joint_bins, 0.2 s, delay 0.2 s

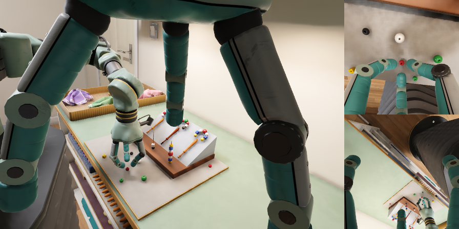R joints 120 42 -78 122 -99 129 96, 330 -171 360, 0 0 -100, -57 82 0, 142, tips 0 -82 147, 71 41 147, -71 41 147. L joints 87 58 -106 135 -132 94 21, 342 252 44, -1 0 -100, 87 -50 0, 20, tips 0 18 147, 16 -9 147, -16 -9 146. Torso joints 330. Base. Camera 299 -282 448, 29 87 -41, 95 -29 7

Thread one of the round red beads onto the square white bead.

128 128 128 128 128 128 128 255 128 128 128 128 128 128 128 128 128 128 128 128 128 128 128 128 36 128 128 128 128 128 128 128 128 128 128 128 128 128
